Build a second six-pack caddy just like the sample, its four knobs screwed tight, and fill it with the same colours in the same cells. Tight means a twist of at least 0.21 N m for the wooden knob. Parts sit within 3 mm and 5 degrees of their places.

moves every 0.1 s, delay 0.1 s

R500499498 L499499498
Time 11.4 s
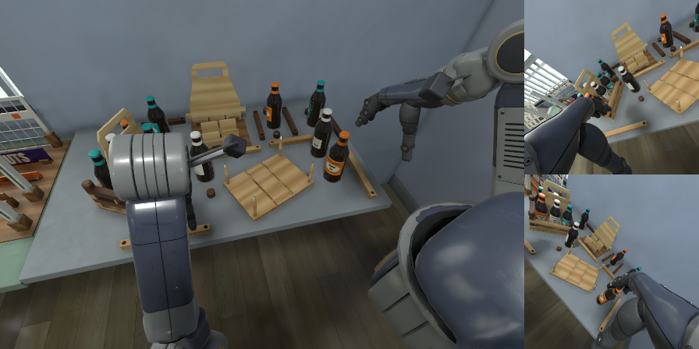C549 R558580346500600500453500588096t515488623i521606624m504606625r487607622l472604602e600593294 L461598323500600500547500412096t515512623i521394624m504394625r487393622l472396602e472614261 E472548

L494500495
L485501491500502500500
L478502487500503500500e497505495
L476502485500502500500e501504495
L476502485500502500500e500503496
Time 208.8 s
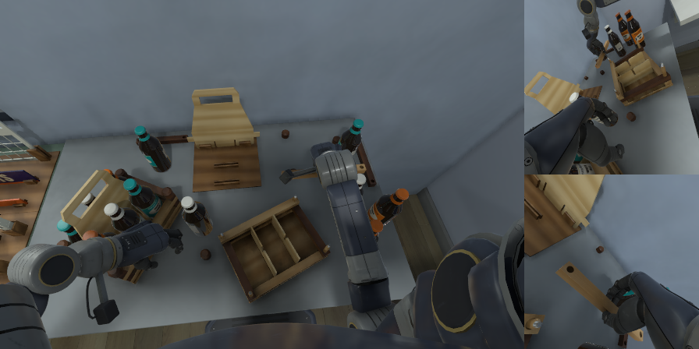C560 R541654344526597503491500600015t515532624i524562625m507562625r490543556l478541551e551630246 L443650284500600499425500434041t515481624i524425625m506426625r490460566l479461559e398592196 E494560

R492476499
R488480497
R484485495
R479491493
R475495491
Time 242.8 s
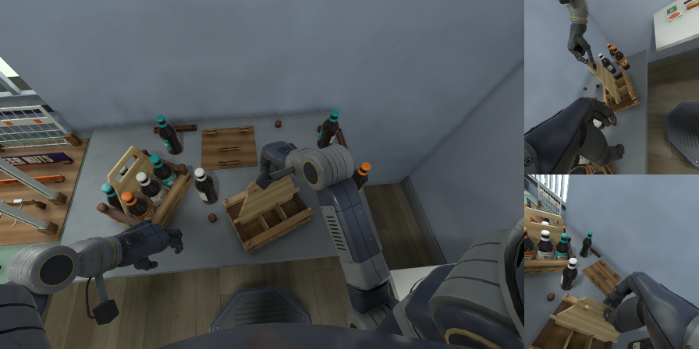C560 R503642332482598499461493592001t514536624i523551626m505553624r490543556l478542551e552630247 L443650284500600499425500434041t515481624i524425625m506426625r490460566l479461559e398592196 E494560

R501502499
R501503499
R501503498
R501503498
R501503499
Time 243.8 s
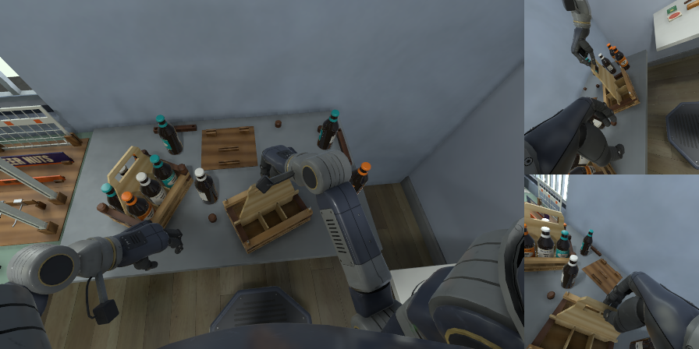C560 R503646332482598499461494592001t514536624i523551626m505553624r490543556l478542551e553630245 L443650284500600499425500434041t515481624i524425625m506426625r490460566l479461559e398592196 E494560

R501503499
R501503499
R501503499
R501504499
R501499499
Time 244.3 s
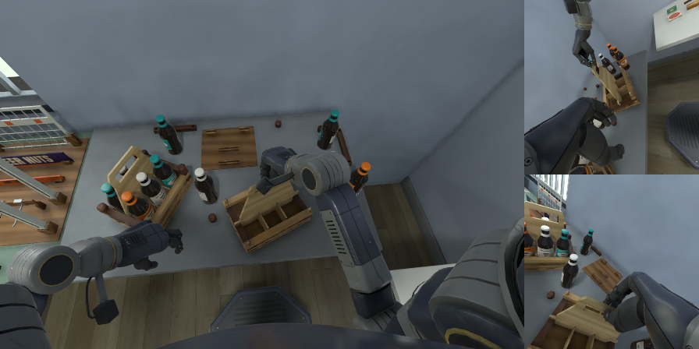C560 R503647332482598500461493592001t514536624i523551626m505553624r490543556l478542551e554630245 L443650284500600499425500434041t515481624i524425625m506426625r490460566l479461559e398592196 E494560

hold
hold
hold
hold
hold
R501500498t501508498i499494497m500496498
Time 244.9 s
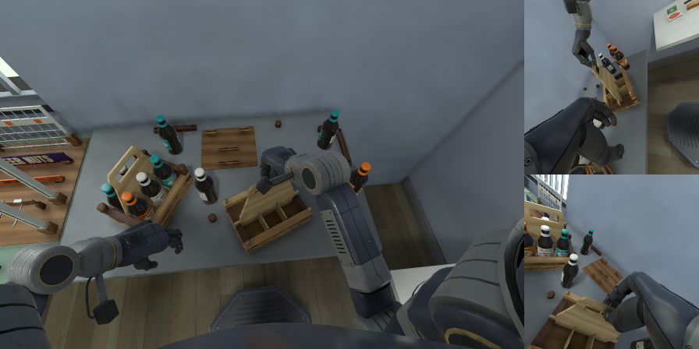C560 R503647332482598499461494592001t514536624i523551626m505553624r490543556l478542551e553630245 L443650284500600499425500434041t515481624i524425625m506426625r490460566l479461559e398592196 E494560

Rt500502499i500498499m500499499
Rt500499500i500501500m500501500
Rt500498500i500503500m500503500
Rt500497500i499504500m500504500
Rt500496500i499505500m500505500
Rt501488500i499516500m500513501r500500503l500499501
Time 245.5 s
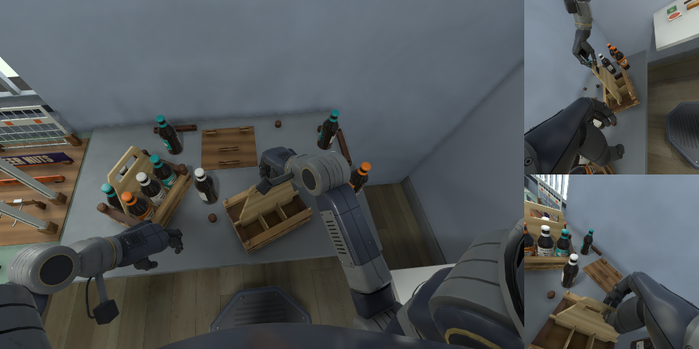C560 R503647332482598499461494592007t514533624i523554625m505556624r490543556l478542551e554630245 L443650284500600499425500434041t515481624i524425625m506426625r490460566l479461559e398592196 E494560

Ri500516500m500513501r500497506l501498505
Rt501493500i501512500m501510501r500498504l500498504
Rr500498506l501498504
Rr500499505l500499505
hold
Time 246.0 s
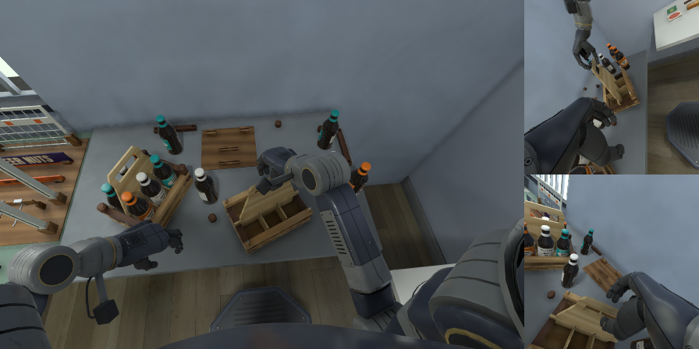C560 R503647332482598499461494592034t515522624i523571626m506571625r490540563l479539556e554630245 L443650284500600499425500434041t515481624i524425625m506426625r490460566l479461559e398592196 E494560

hold
hold
hold
R502489500
R503478502
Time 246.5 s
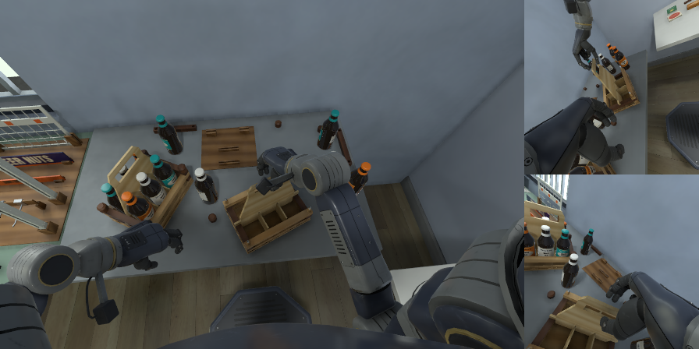C560 R503646332482598499461494592034t515522624i524571626m506571625r490540566l479539559e553630245 L443650284500600499425500434041t515481624i524425625m506426625r490460566l479461559e398592196 E494560

R506477504500499500500
R510483505500497499500
R516488506500493498500
R522492506500489496500
R528496508500488495500
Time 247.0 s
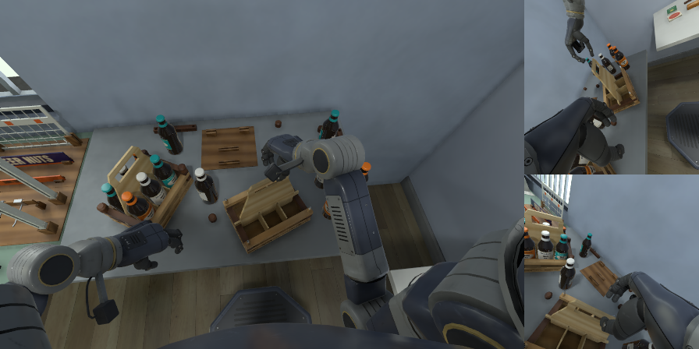C560 R509637335484599498454494588034t515522624i524571626m506571625r490540566l479539559e547630253 L443650284500600499425500434041t515481624i524425625m506426625r490460566l479461559e398592196 E494560

R531498511500487495500
R534498512500486495500
R536497512500485495500
R537498512500484494500
R538500512500484494500
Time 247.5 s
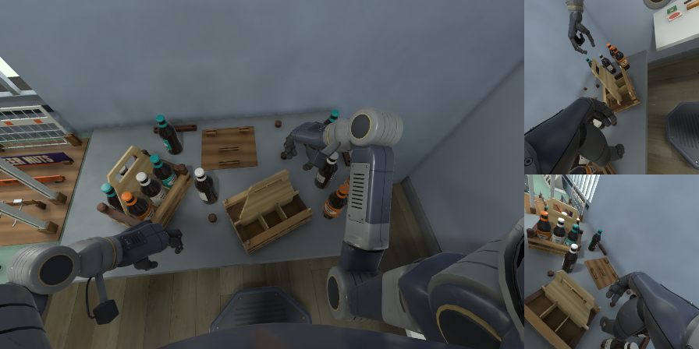C560 R527636341495600495432500573034t515522624i524571626m506571625r490540566l479539559e542628267 L443650284500600499425500434041t515481624i524425625m506426625r490460566l479461559e398592196 E494560

R539503510502485495500
R540507508504486496500
R540510506504487497500
R538512505504488497500
R537512506504488497500
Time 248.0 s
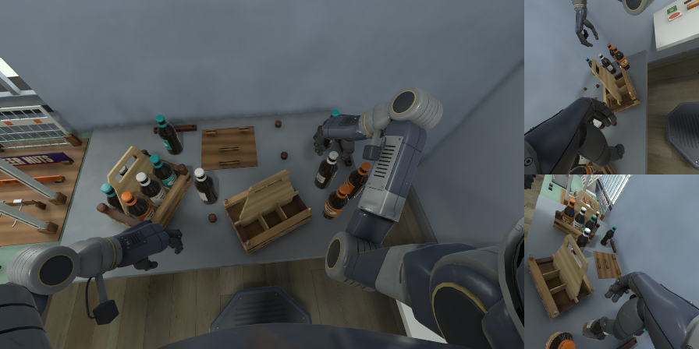C560 R546639346503600499416503554034t515522624i524571626m506571625r490540566l479539559e544626276 L443650283500600499425500434041t515481624i524425625m506426625r490460566l479461559e398592196 E494560

R536511506504489497500
R535511505504489497500
R533511504504490497500
R531510504504491497500
R529509504503491498500e510493513
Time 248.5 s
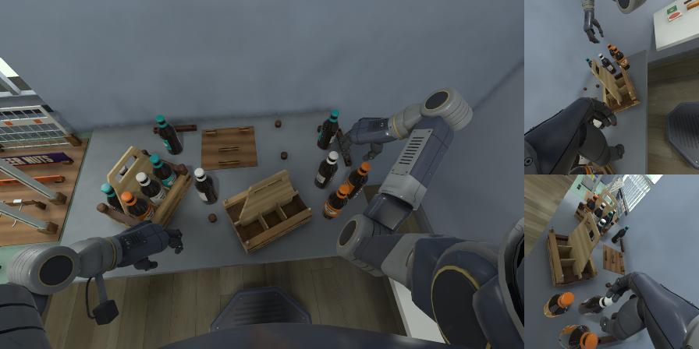C560 R567646350507599508406504534034t515522624i524571626m506571625r490540566l479539559e552623284 L443650283500600499425500434041t515481624i524425625m506426625r490460566l479461559e398592196 E494560

R527509503503491498500
R525508503503492498500
R525508503503492498500
R522508503502493498500
R514505501502496498500
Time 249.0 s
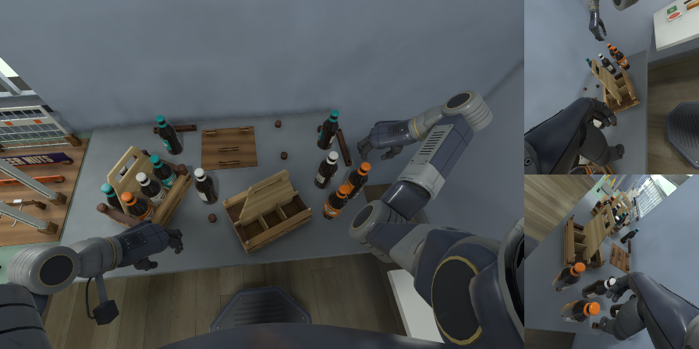C560 R581651352508599514402506520034t515522624i524571626m506571625r490540566l479539559e558620288 L443650283500600499425500434041t515481624i524425625m506426625r490460566l479461559e398592196 E494560

hold
hold
R499499499500500500500
hold
B501500500
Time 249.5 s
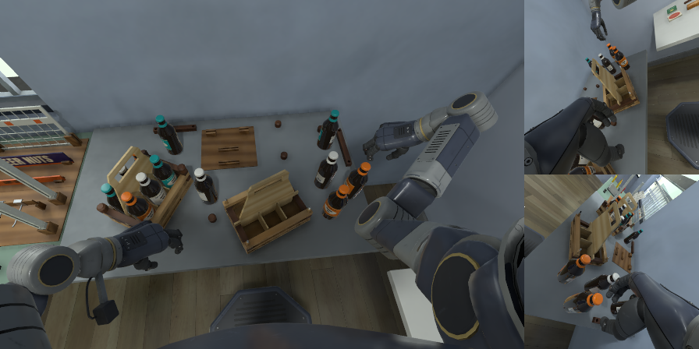C560 R584652353509598516402507516034t515522624i524571626m506571625r490540566l479539559e560619289 L443650283500600499425500434041t515481624i524425625m506426625r490460566l479461559e398592196 E494560

B507500500
B518500500
B531500500
B541500500
B547500500
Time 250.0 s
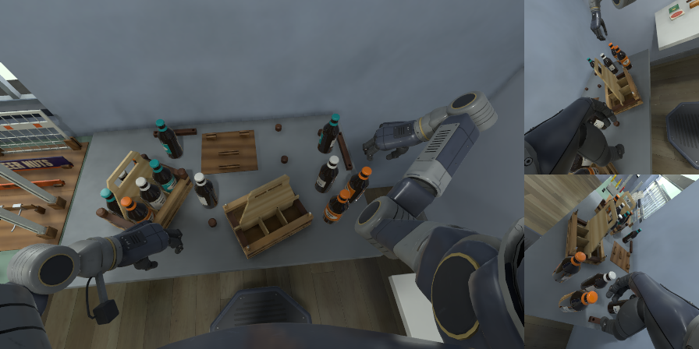C560 R584651354509598517402507516034t515522624i524571626m506571625r490540566l479539559e559619295 L443649285500600500425500434041t515481624i524425625m506426625r490460566l479461559e397592201 E494560

B549500500
B546500500
B540500500
B530500500
B517500500
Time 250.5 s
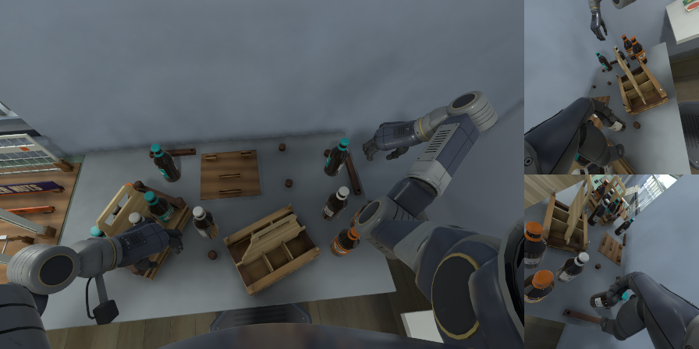C561 R584652352509598516402507516034t515522624i524571626m506571625r490540566l479539559e560619287 L443650282500600499425499434041t515481624i524425625m506426625r490460566l479461559e398592194 E494560

hold
hold
hold
hold
hold
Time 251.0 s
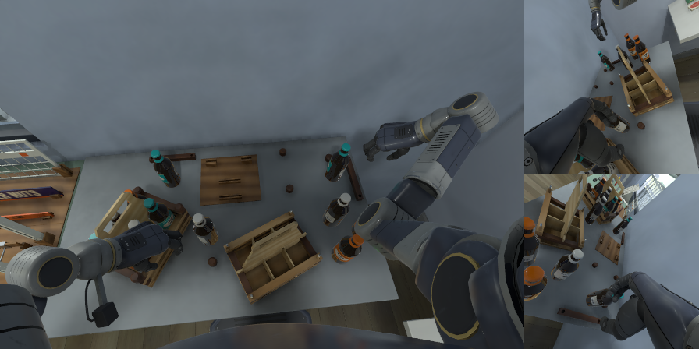C560 R584652353509598516402507516034t515522624i524571626m506571625r490540566l479539559e559620290 L443649283500600500425500434041t515481624i524425625m506426625r490460566l479461559e398592196 E494560

hold
hold
hold
hold
hold
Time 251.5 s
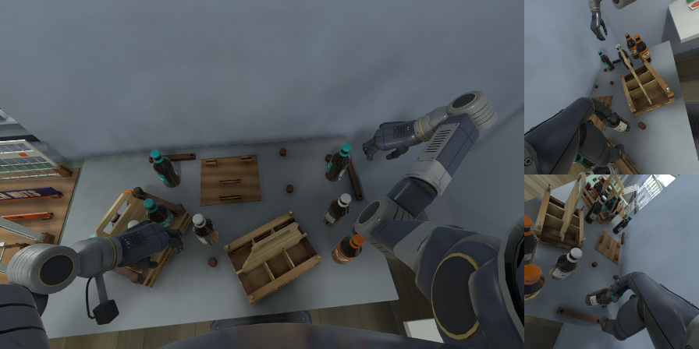C560 R584652353509598516402507516034t515522624i524571626m506571625r490540566l479539559e559619289 L443650283500600499425500434041t515481624i524425625m506426625r490460566l479461559e398592195 E494560

R500501499 L500501499
R500507500e500506501 L500507500e500508501
R500515500e500515501 L500515500e499516501
R500521500e500521500 L500521499e500521501
R500524499e500522499 L500525499e501523500
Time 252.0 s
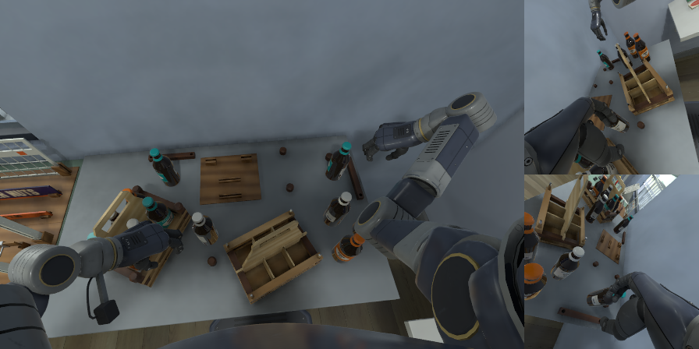C560 R584652353509598516402507516034t515522624i524571626m506571625r490540566l479539559e559620289 L443650283500600499425500434041t515481624i524425625m506426625r490460566l479461559e398593196 E494560

R500524498e500521499 L500525499e501523501
R500521498e500520500 L500521498e500521501
R500519499e500520500 L500519498e499520500
R500517499e500520501 L500518499e499520500
R500512499e501518502 L500512499e499518501
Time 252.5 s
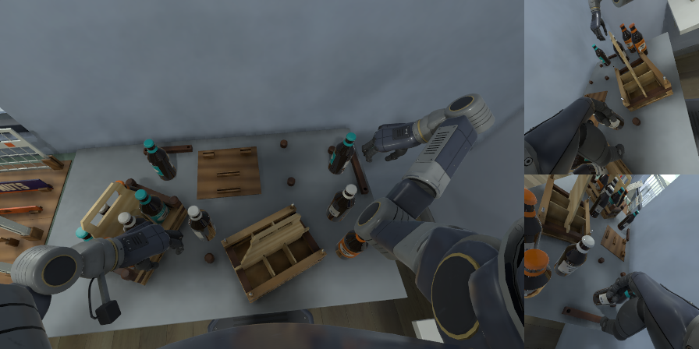C560 R584654353509598516402507516034t515522624i524571626m506571625r490540566l479539559e559620289 L443651283500600499425500434041t515481624i524425625m506426625r490460566l479461559e398592196 E494560

L500504499
hold
hold
hold
hold
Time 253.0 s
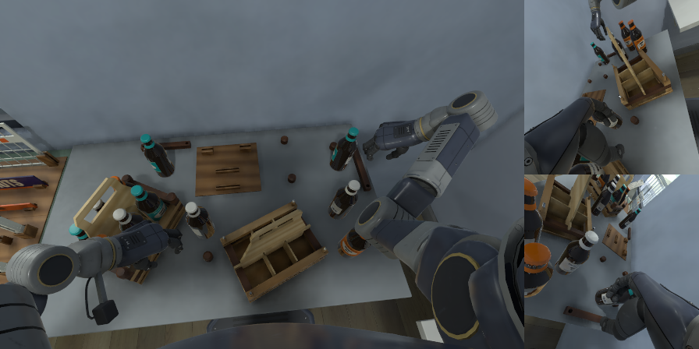C560 R584652353509598516402507516034t515522624i524571626m506571625r490540566l479539559e559619289 L443650283500600499425500434041t515481624i524425625m506426625r490460566l479461559e398592196 E494560

R502511500503496500500t500499500i500501500m500501500
R503523500506491499500
R503530499508488499500m500501500
R503533499509487499500
R504535499509487499500
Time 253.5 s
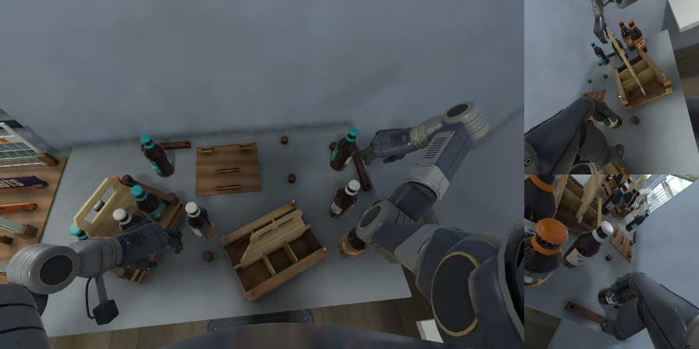C560 R585660354508597524400507505036t515521624i524572626m506572626r490540566l479539559e560620287 L443650283500600499425500434041t515481624i524425625m506426625r490460566l479461559e398592196 E494560

R503534499508489499500
R502532500505494499500
R501527501
R501515500
hold
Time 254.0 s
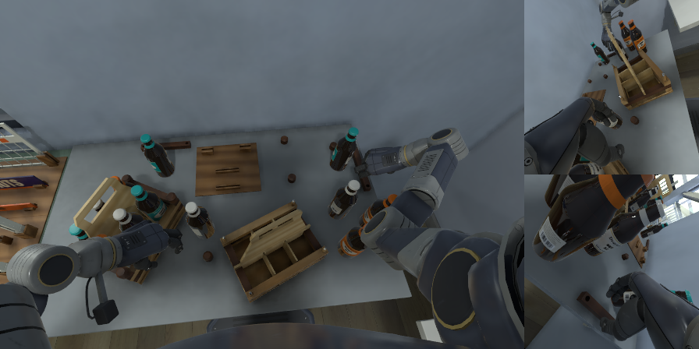C560 R586678355505593536401509491036t515521624i524572626m506572626r490540566l479539559e562621285 L443650283500600499425500434041t515481624i524425625m506426625r490460566l479461559e398592196 E494560

R500499499501500500500
hold
hold
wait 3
R499500500
hold
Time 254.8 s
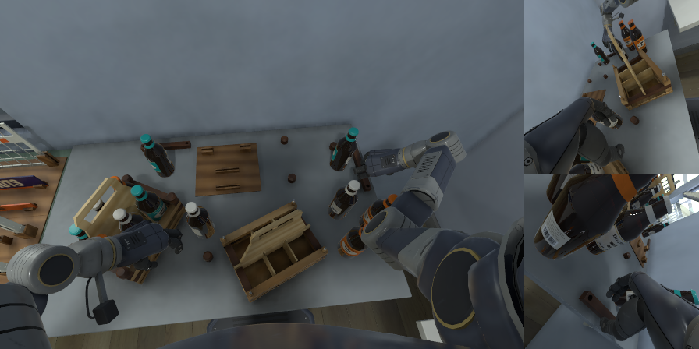C560 R586679355505593536401509491036t515521624i524572626m506572626r490540566l479539559e562621285 L443650283500600499425500434041t515481624i524425625m506426625r490460566l479461559e398592196 E494560

hold
hold
R500501499
R500503498
R501505498
R501505499
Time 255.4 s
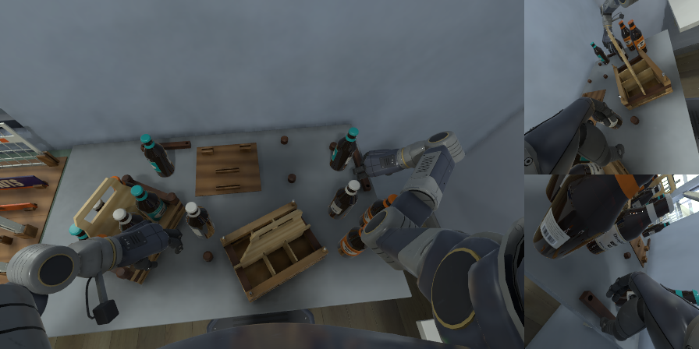C560 R586680355505593536401509491036t515521624i524572626m506572626r490540566l479539559e562621285 L443650283500600499425500434041t515481624i524425625m506426625r490460566l479461559e398592196 E494560

R501505499
R500505499
R500505499
R500505499
R500505499
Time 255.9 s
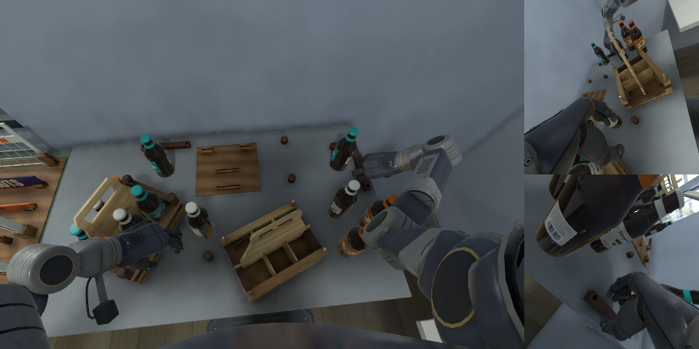C560 R586683355505593536401509491036t515521624i524572626m506572626r490540566l479539559e563621285 L443650283500600499425500434041t515481624i524425625m506426625r490460566l479461559e398592196 E494560

R501505499
R501505499
R500505499
R500505499
R500505499
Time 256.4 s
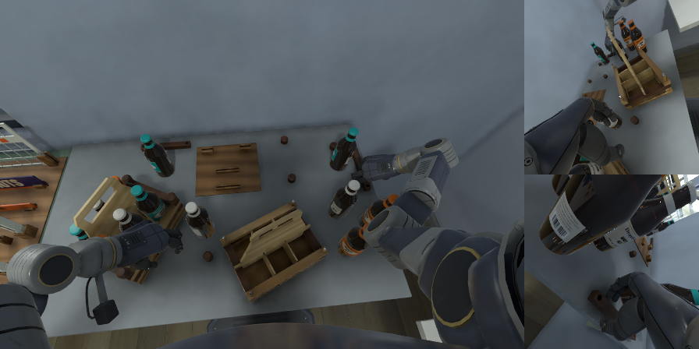C560 R586686355505593536401509491036t515521624i524572626m506572626r490540566l479539559e563621285 L443650283500600499425500434041t515481624i524425625m506426625r490460566l479461559e398592196 E494560

R500504499
R500499499
hold
hold
hold
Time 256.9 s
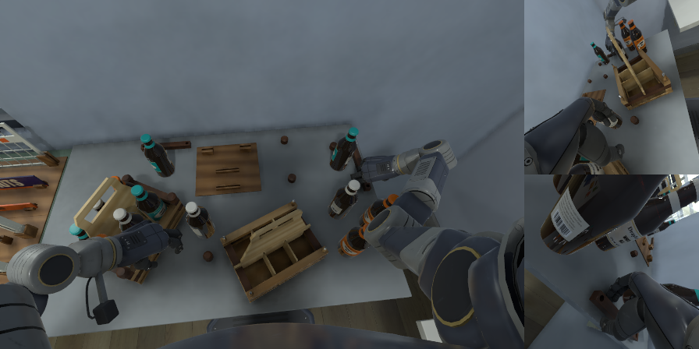C560 R586688354505593536401509491036t515521624i523572626m506572626r490540566l479539559e564621285 L443650284500600499425500434041t515481624i524425625m506426625r490460566l479461559e398592196 E494560

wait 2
Ri500498500m500499500
Rt500505501i500494500m500494500
hold
Rt500505500i500494500m500494500
R500500499t500506500i500494500m500494500
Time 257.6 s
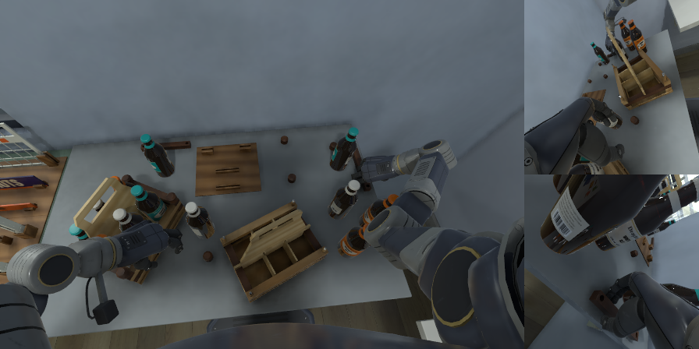C560 R586688354505593536401509491025t515526625i524566626m506566626r490540566l479539559e564621285 L443650283500600499425500434041t515481624i524425625m506426625r490460566l479461559e398592196 E494560

Rt500506500i500494500m500494500
Rt500505500i500494500m500494500
Rt500501500i500498500m500497500
Rt501509497i499496498m500497498
Rt502517494i499493497m499494496r500500497l501500498
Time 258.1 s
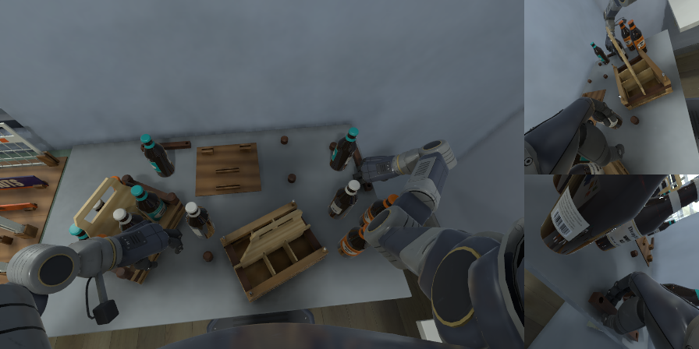C560 R586688354505593536401509491018t515528625i524561626m507561626r490540566l479539559e564621285 L443650283500600499425500434041t515481624i524425625m506426625r490460566l479461559e398592196 E494560

Rt502522493i499491497m499492496
Rt502519494m499491496r500500497l501500497
Ri498490497r500500497l501500497
Rr500500497
Rr500500497l500500498
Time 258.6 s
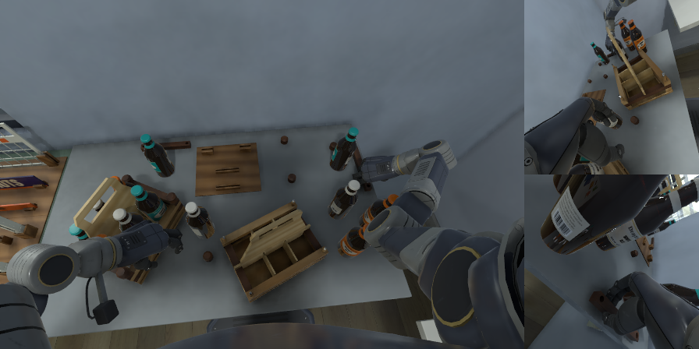C560 R586688354505593536401509491015t515531624i524561626m506561625r490540561l480539555e564621285 L443650283500600499425500434041t515481624i524425625m506426625r490460566l479461559e398592196 E494560

Rr500500497l500500498
R500494499
R500487498r500501498l500501498
R500483498
R500481499
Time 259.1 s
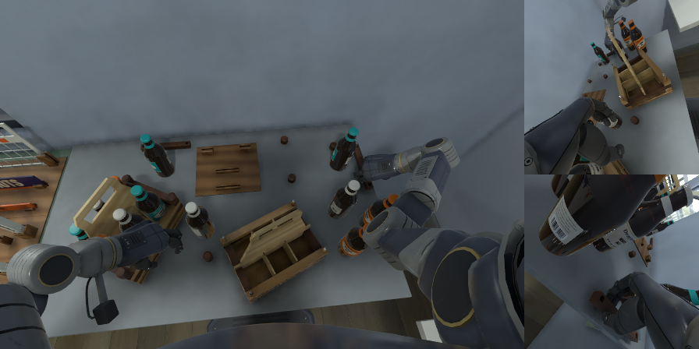C560 R586683354505593537401509491015t515531624i523561626m506561625r491540558l479540552e563621284 L443650283500600499425500434041t515481624i524425625m506426625r490460566l479461559e398592196 E494560

R500481500r499501499l500501499
R500481499
R499480499
R499480499t501518494r500501499l500501499
R500479498
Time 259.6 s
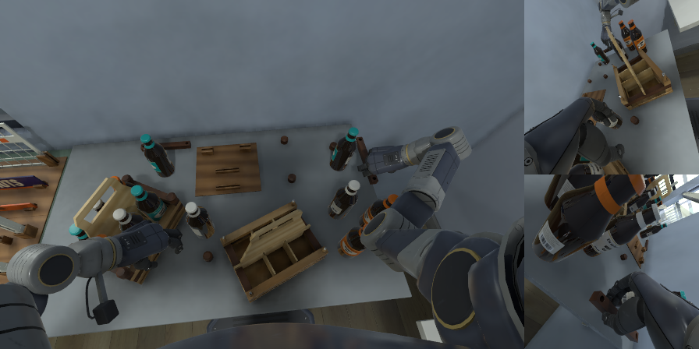C560 R586674354505593536401509491015t515531624i523561626m506561625r490541557l479541552e562622284 L443650283500600499425500434041t515481624i524425625m506426625r490460566l479461559e398592196 E494560

R501479498
R501478498
R501477499
R501477498
R501477497
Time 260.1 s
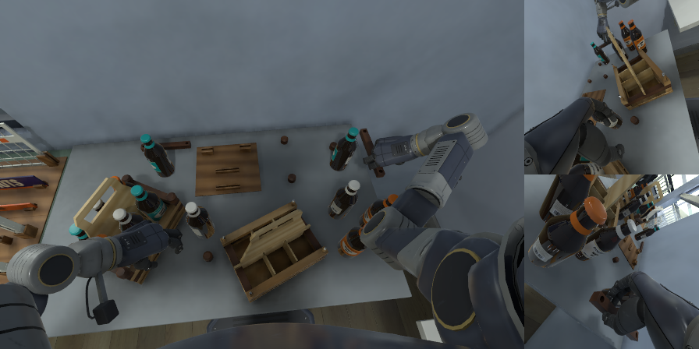C560 R586662354505593537401509491015t514531624i523561626m506561625r490542556l478542551e562621285 L443650283500600499425500434041t515481624i524425625m506426625r490460566l479461559e398592196 E494560

R501476497
R501475498
R501474498
R502474497
R502474497e514497499
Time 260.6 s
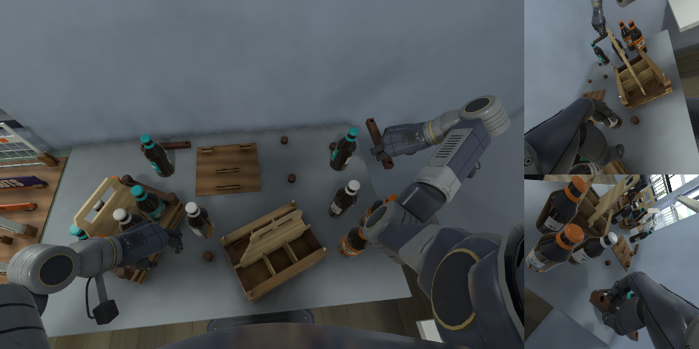C560 R587648353505593537401509491015t514531624i523561626m506561625r490542556l478542551e563620287 L443650283500600499425500434041t515481624i524425625m506426625r490460566l479461559e398592196 E494560

R502473498e528498490
R500475495500499500500e532499485
R497479492e527499485
R492485488500498501500e520500483
R486490484500496501500e515502480
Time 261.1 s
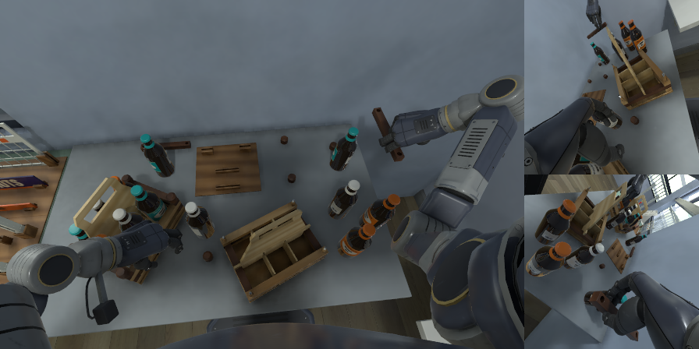C560 R586636350505593536401509490015t514531624i523561626m506561625r490542556l478542551e575619282 L443650283500600499425500434041t515481624i524425625m506426625r490460566l479461559e397592196 E494560

R482494480500495501500e510505478
R480497477500495500500e506506477
R480498476500495500500e504506477
R481497477500495501500e503505479
R481497477500495501500e503504480
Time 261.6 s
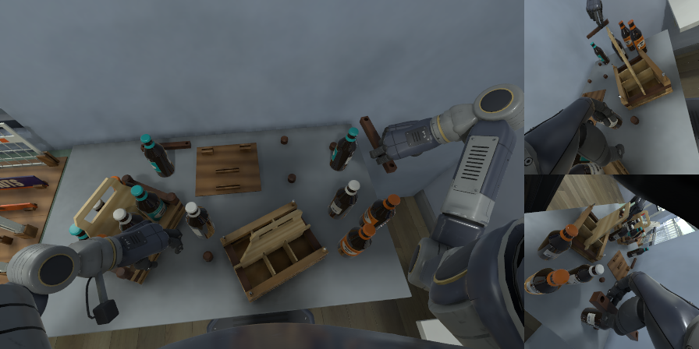C560 R576633339502593537402509481015t514531624i523561626m506561625r490542556l478542551e580621270 L443650284500600499425500434041t515481624i524425625m506426625r490460566l479461559e398592196 E494560

R481498477500495500500e502504480
R480499477500495500500e500504481
R480499477500495501500e499503482
R481499477500495501500e498503482
R482499477499496500500e497502483
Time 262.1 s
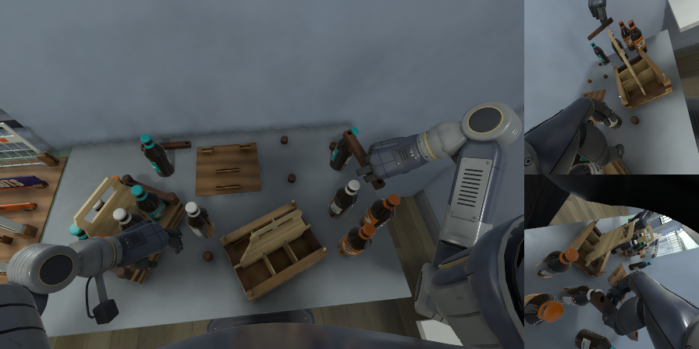C560 R565633327498593537404509472015t514531624i523561626m506561625r490542556l478542551e580624260 L443650284500600499425500434041t515481624i524425625m506426625r490460566l479461559e398592196 E494560

R481500478499496500500e496502483
R481501478500495501500e495503483
R481502478500495501500e494504483
R481501478499496501500e494503484
R482501479499496501500e493502484
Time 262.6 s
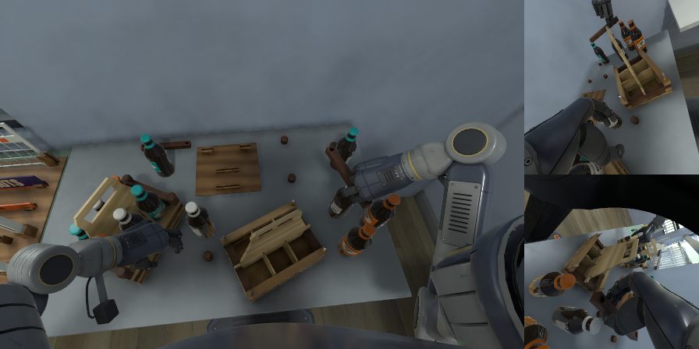C560 R554633315494593536407508464015t514531624i523561626m506561625r490542556l478542551e577625250 L443650284500600499425500434041t515481624i524425625m506426625r490460566l479461559e398592196 E494560

R483502480500496501500e492501484
R486502484500496501500t503517495i499490496r500501500e493501487
R491501489e496501493
R495501493499499500500e497501496
R497501496500498500500e506497495
